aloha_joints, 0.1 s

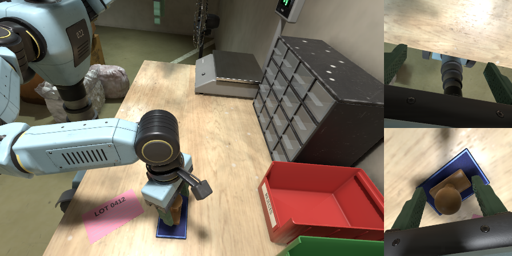R joints 76 65 -67 75 -105 88 -147, 515 -523 56, 19 -8 -98, -42 -91 -1, 66. L joints 123 31 -89 97 -58 104 -110, 382 119 287, -1 -1 -100, 0 -100 1, 110. Torso joints 229. Camera 517 -721 484, 4 73 -68, 100 3 9
[2.154, 0.542, -1.552, 1.692, -1.012, 1.812, -1.914, 1.00, 1.327, 1.132, -1.168, 1.306, -1.826, 1.538, -2.573, 0.60, 0.229]

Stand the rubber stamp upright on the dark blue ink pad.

[2.154, 0.543, -1.552, 1.693, -1.012, 1.812, -1.914, 1.00, 1.331, 1.132, -1.167, 1.305, -1.826, 1.543, -2.574, 0.60, 0.229]
